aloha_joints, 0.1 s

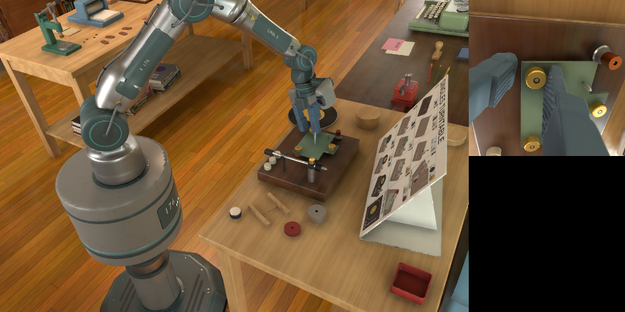R joints -32 40 95 -19 40 167, 584 278 70, 21 -12 -97, 83 -50 24, 32. Torso joints 138. Base. Camera 662 -810 876, -24 73 -63, 97 23 -10
[-0.550, 0.702, 1.650, -0.334, 0.698, 2.909, 0.36, 0.138, 0.000, 0.000, 0.000]

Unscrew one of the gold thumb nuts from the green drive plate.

[-0.556, 0.705, 1.650, -0.347, 0.701, 2.922, 0.17, 0.138, 0.000, 0.000, 0.000]
